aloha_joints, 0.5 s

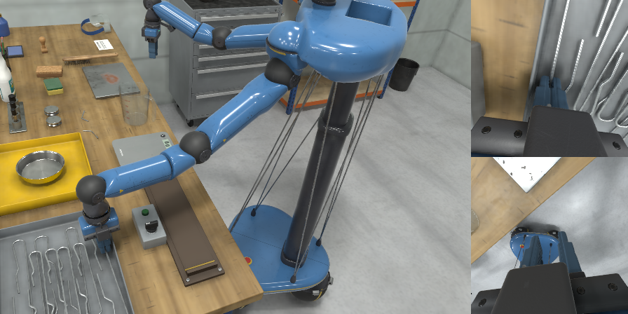R joints -7 68 47 3 -115 -7, 723 -123 1077, -3 4 -100, 27 -96 -5, 26. L joints 60 58 38 -1 -99 78, 393 770 925, -4 -3 -100, 67 74 -5, 5. Torso joints 645. Camera -113 1382 1879, 20 -76 -62, -94 -34 11
[1.051, 1.016, 0.668, -0.017, -1.729, 1.355, 0.05, -0.127, 1.178, 0.812, 0.053, -2.010, -0.129, 0.28, 0.645]

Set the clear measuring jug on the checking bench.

[1.054, 1.020, 0.654, -0.008, -1.722, 1.354, 0.01, -0.120, 1.176, 0.816, 0.049, -2.011, -0.137, 0.28, 0.645]
